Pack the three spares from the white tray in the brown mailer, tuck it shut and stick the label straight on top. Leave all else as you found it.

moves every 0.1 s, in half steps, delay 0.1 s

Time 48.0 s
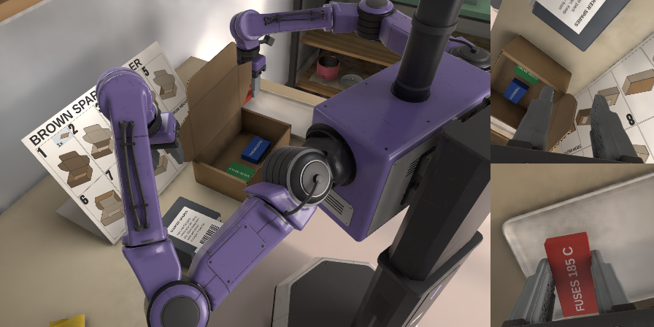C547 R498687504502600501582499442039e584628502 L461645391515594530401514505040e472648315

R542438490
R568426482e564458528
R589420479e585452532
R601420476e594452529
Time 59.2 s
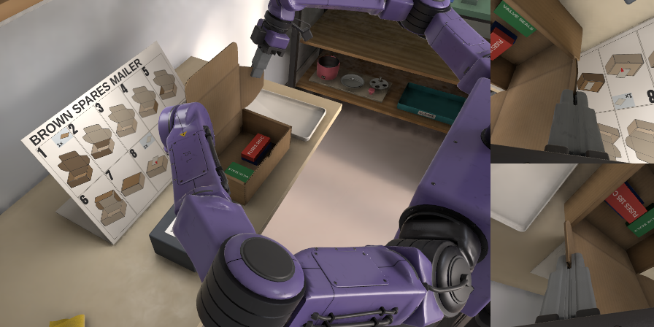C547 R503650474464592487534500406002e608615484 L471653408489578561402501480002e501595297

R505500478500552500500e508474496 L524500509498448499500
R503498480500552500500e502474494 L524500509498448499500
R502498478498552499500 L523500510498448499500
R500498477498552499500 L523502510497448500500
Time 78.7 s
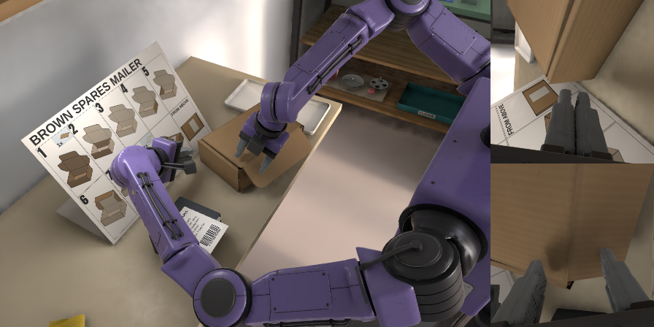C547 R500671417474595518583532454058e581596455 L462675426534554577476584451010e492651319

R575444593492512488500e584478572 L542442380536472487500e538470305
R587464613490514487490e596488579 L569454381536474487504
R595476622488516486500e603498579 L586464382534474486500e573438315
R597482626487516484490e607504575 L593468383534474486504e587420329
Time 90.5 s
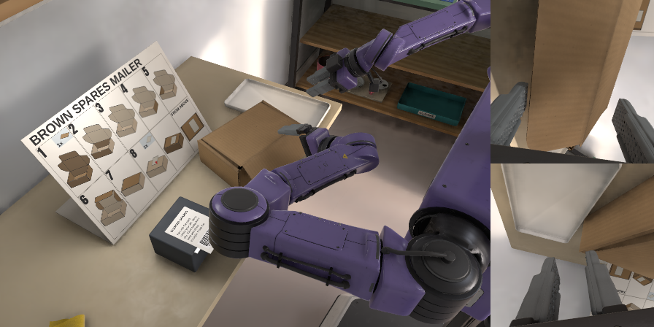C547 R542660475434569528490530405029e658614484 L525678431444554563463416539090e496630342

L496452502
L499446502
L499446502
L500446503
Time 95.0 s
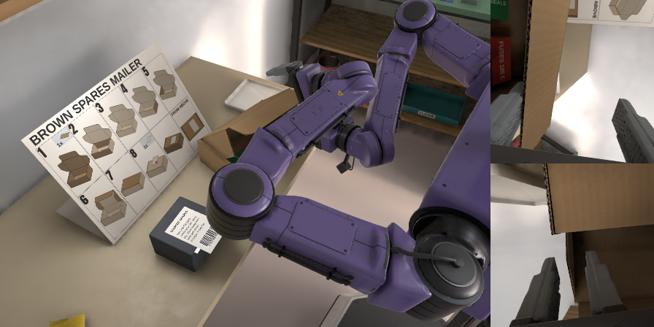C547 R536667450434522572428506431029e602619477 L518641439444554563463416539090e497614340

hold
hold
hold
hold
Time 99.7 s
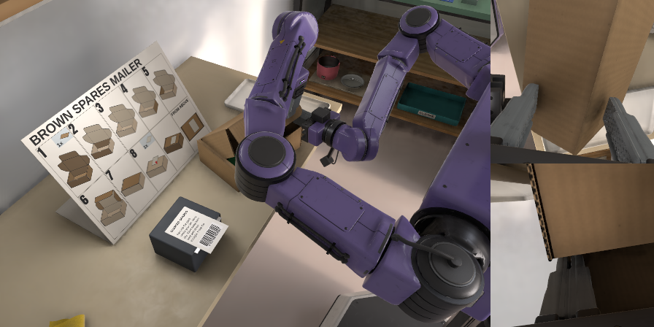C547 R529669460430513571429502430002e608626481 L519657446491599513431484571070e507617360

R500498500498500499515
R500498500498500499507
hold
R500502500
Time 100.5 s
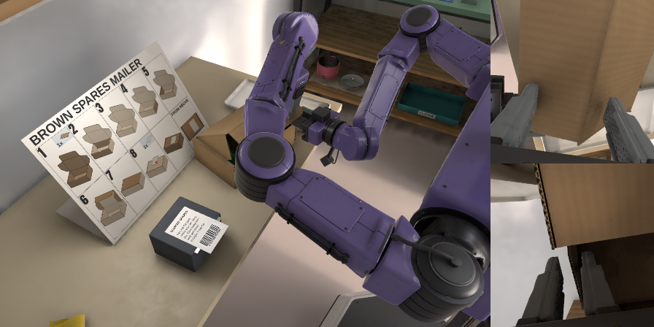C547 R529669460430514571429502430021e608625481 L519657446491599513431484571070e507617359

R554494461490502497497e530550514
R562498473477506497500e552562521
R556504501467510494497e570554525
R541506532457514494500
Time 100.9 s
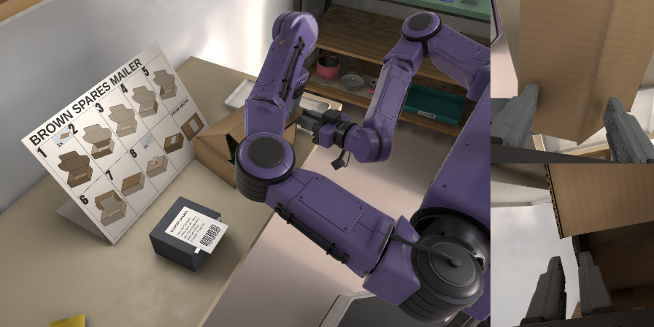C547 R536668455432520570428498430015e611630482 L519657446491599514431484571070e507617359

R526510551452514493500
R513508551451504491500
R501508544452492493500
R493504535452482493500
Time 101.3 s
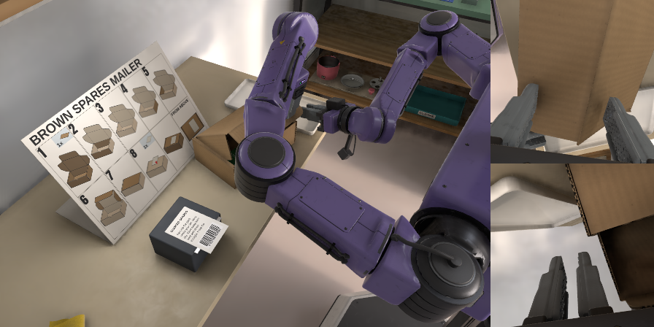C547 R540670462437540567424485437015e623631486 L519657446491599514431484571070e507617359

R488502528453476495497
R483500528453474495507
R480500528453472498500
R478498531453472498500
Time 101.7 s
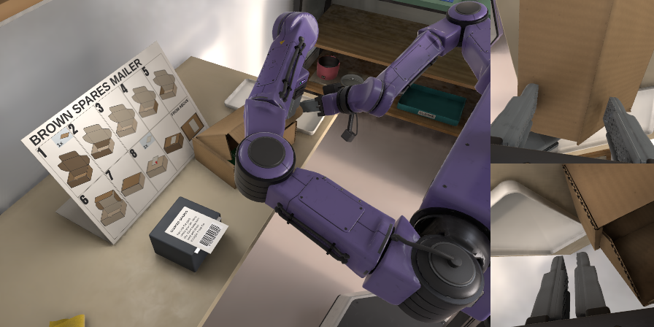C547 R539671467432556547430472434012e638626488 L519657446491599513431484571070e507617359

R475496534453472498500
R475494534453472498500
R475494534451472497497
R475496534451472497507
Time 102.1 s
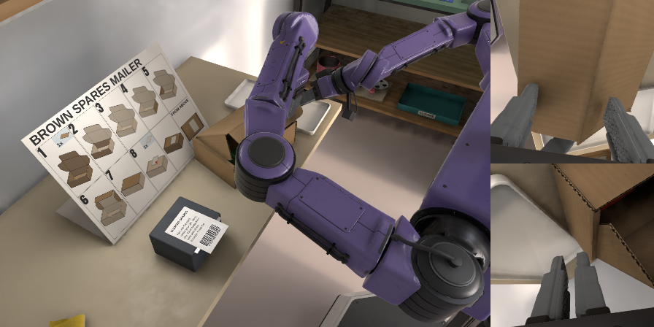C547 R535672473428566522439456434011e650625487 L519657446491599513431484571070e507617359

R474496533453472498500
R474498533453472498500
R474498533453472498500
R470500535454472497500
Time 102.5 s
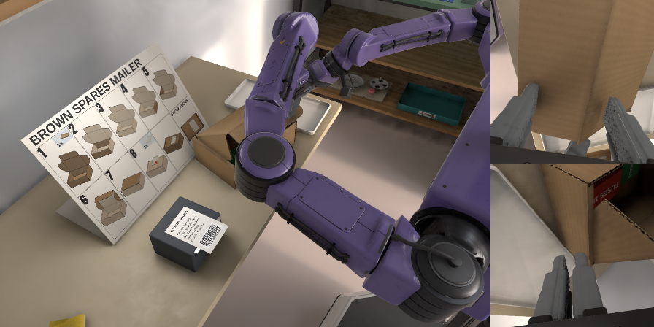C547 R531672478429570494448441438009e652624487 L519657446491599513431484571070e507617359

R466502537454472497497e450524509
R453510549455472495500e421532509
R440518560455472492495e388540506
R431528565456472491500
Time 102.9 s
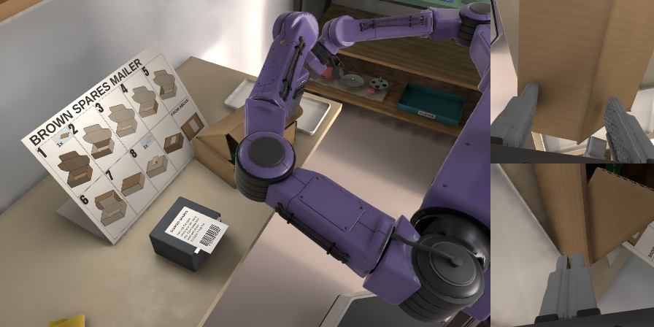C547 R525674484434568468454429447000e645627488 L519657446490599514431484571070e507617359

R427532562458472492500
R441528548468478495500
hold
hold
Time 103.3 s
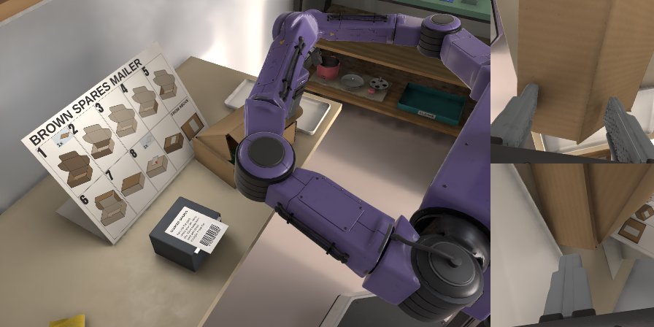C547 R514679493443562445457421456000e624633486 L519657447491599513431484571070e507617359

hold
hold
hold
hold
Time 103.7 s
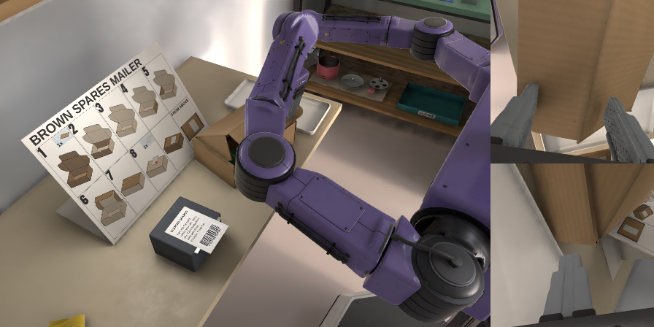C547 R513679494444560444458420457000e619634485 L519657446491599514431484571070e507617359

R483504505500498500500
R468506505500496500500
R443512495500494500500
R426518477500494500500
R419522454
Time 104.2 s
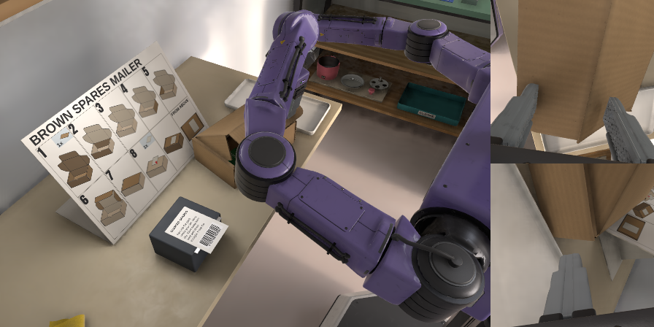C547 R510680495445560443458420456000e613635483 L519657446490599513431484571070e507617359

R420522434
R430520427
R445516428
R466510440500500500500
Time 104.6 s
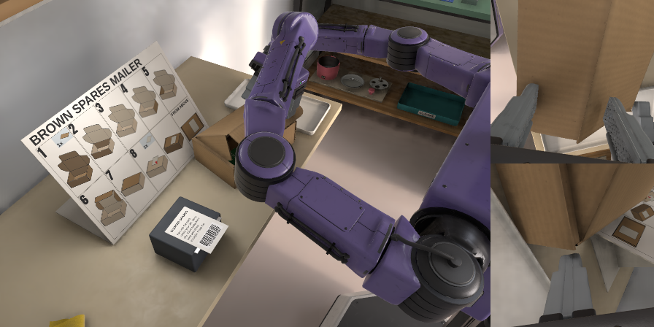C547 R498683487446560441459420456000e601637477 L519657446491599513431484571070e507617359

R483506454e506504502 L500502500
R495502471e511504506 L498510503498496499500
R500500484500500500500 L495518506498494499500
L486526514502492504500
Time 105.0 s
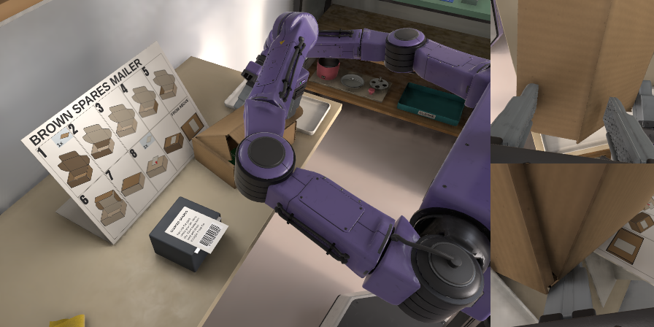C547 R494685478446560441459420455000e600637476 L519658446491599513431484571070e507617360

L478530521507494508500
L472528526
L470526528502500501500
L477518523
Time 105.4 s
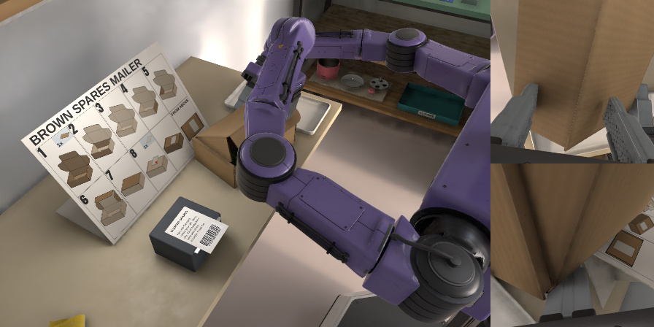C547 R494685478446560442459420455000e601637477 L517662449488598514429482568071e508619361

hold
L492504507500500500500
hold
hold
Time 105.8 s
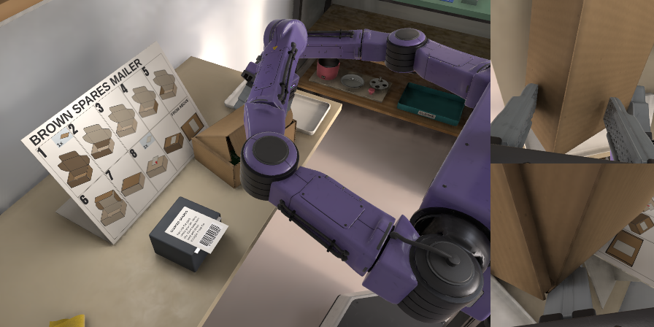C547 R494685478446560442459420455000e601637476 L514664451490599513429483569071e509620363

hold
L492502507498498499500
L488504511497500495500
L484514513490500490500
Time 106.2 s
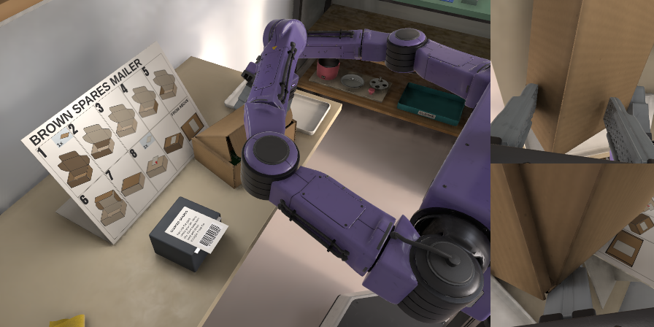C547 R494685478446560442459420455000e601637476 L514664451490599513429484569071e509620363

L483522515489500488500
L490532510497500498500e508522512
L496540502510498510500e482526483
L506542492521500522500e461528459
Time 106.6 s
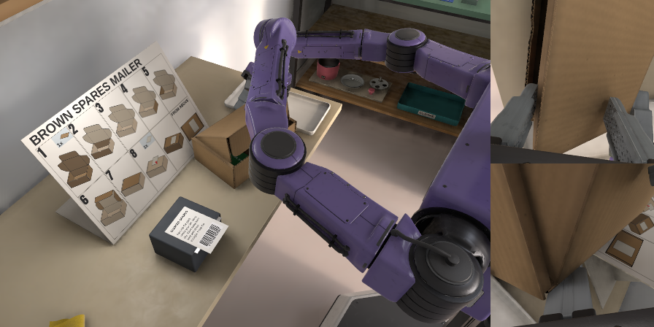C547 R494685478446560442459420455000e601637476 L512666453495600508428491569071e512622367

L510536487527500527500
L510526487522500520500
hold
hold
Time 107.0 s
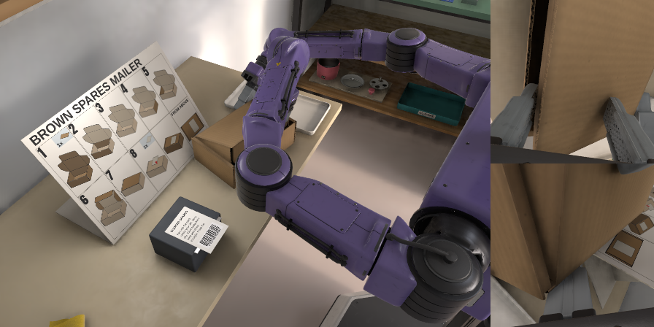C547 R494684478446560441459420455000e601637476 L514672452483597519430475567071e507625361

hold
L500502500
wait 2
L501502498498500499500
L502504497494500495500
L504508495487500487500
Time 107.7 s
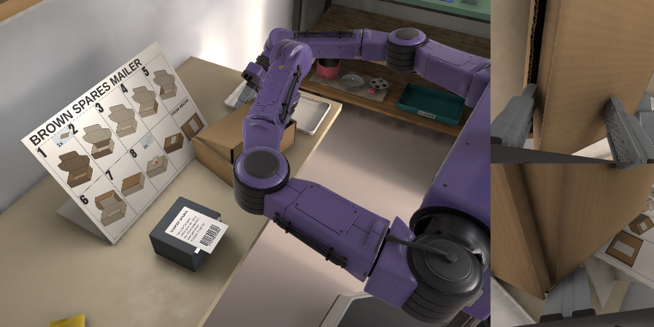C547 R494684478446560441459420455000e601637476 L514673451482596521431473567071e506625360

L505510494481500482503
L505514494474500474500
L505516494469500468505
L504518495466500465500
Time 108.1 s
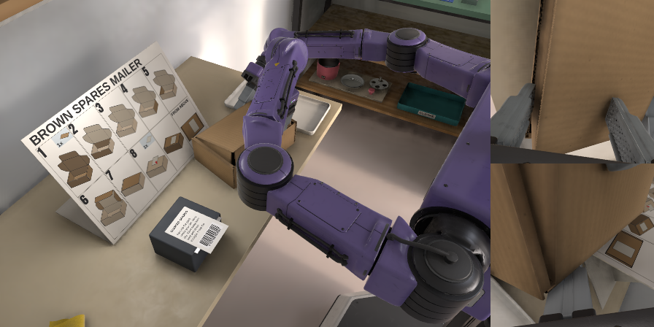C547 R494684478446560441459420455000e601637476 L515673451489599513429483569075e508625362

L504518495468500467500e549514554
L502518497474500472500
L501516498480500477500
L503512500
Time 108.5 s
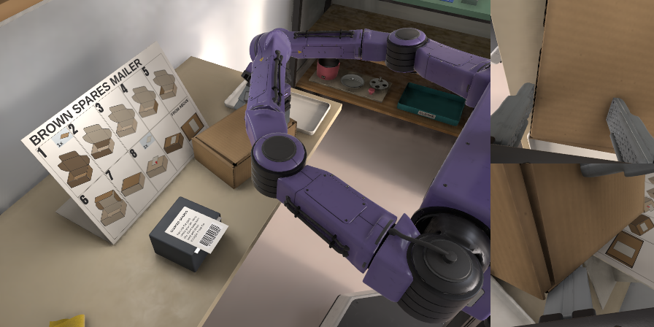C547 R494685478446560441459420455000e601637476 L515676450506600496428507569078e514626369

L504506498497500495510
L511502493507500508500
L517496485515500517514
L522500479523500523500
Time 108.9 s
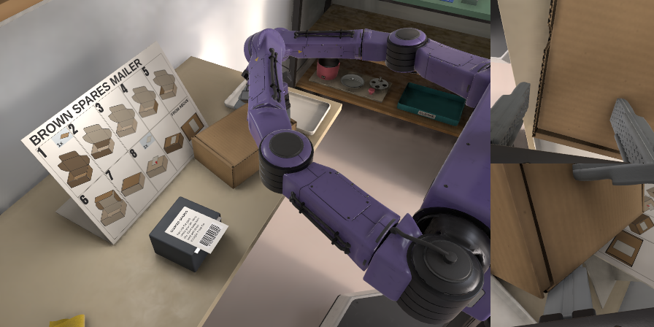C547 R494684478446560442459420455000e600637476 L516676450510599493429512569087e516627371

L524506476526500526500e443502434
L518514481529500528500
L508518493532500531475
L491518511532502531500
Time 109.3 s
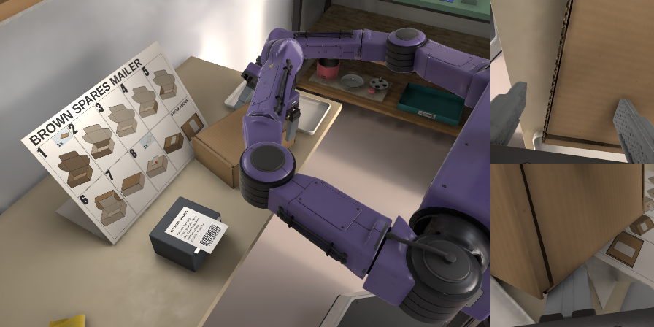C547 R494685478446560441459420455000e601637477 L519677447497600506428494569093e508626362

L480514522530502529500
L481510521524502521500
L486504514e493512492
hold
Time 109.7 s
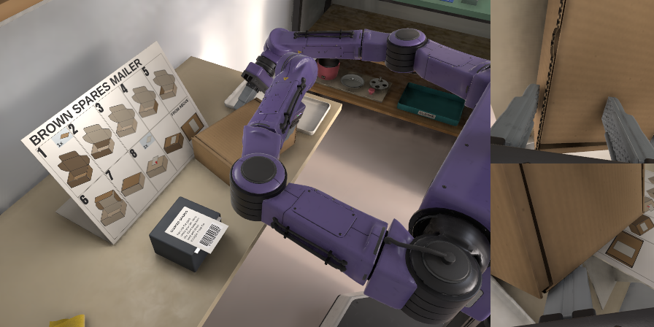C547 R494685478446560441459420455000e601637477 L517680449481596521431472567068e504627358

hold
hold
hold
R500500503 L498502499
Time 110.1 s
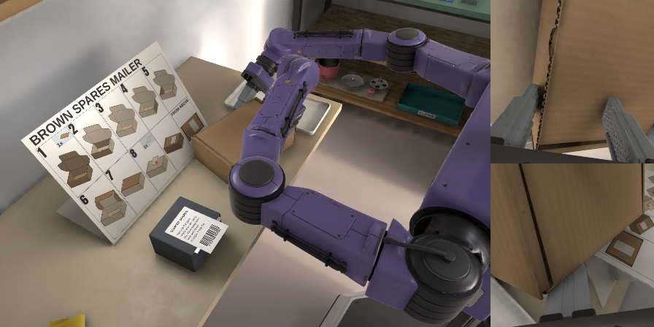C547 R494684478446560442459420455000e600637476 L516680449480595524432469567069e504629357

R503498510 L501500496
R507488523 L505496491
R516476538 L510488487501496498503
R538452556 L513468490506488489500
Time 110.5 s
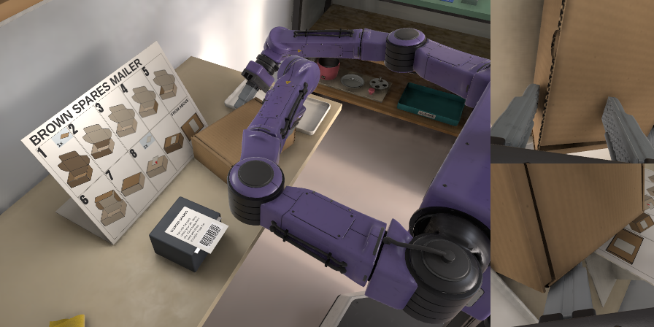C547 R494684480446561441459420455000e600637476 L517680449479595524432468566068e504628357

R559434565502498501500 L513450493510480477493
R564432554507490501500 L511438493515474468500e484486472
R558444530516478500500 L508438486517470462500e479492463
R542462508521468499500 L501452467518468461500e469502442
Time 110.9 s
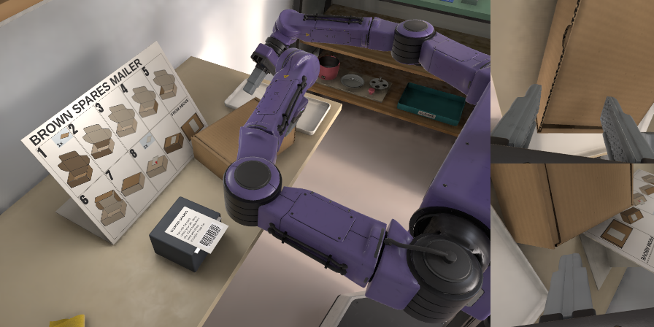C547 R502675489447561441461421453000e605633479 L519673448487595528423473557064e502626354

R532474495527460498500 L494468447516466461495e463510422
R527482488530456498500 L489488424514466460500
R526484487531456499500 L485500409511466460500
R524486483531456499500 L484510401510466459500
